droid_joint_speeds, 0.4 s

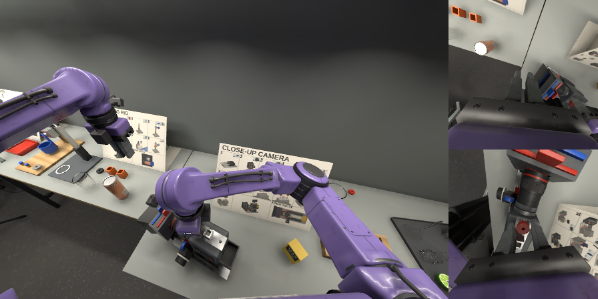R joints 76 4 106 116 -41 -141 -106, 281 70 1073, 0 0 -100, 100 -2 0, 33. L joints 131 60 66 102 -27 -122 -110, 479 300 1185, 0 0 -100, -18 -98 0, 12. Torso joints 819. Base. Camera 131 -3 1538, 70 -3 -71, -4 -100 0

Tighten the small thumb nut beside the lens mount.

[0.00, 0.00, 0.00, 0.00, -0.01, 0.00, -0.01, 1.00, 0.00, 0.00, 0.00, 0.00, 0.00, 0.00, 0.00, 0.87, 0.000, 0.000, 0.000, 0.000]
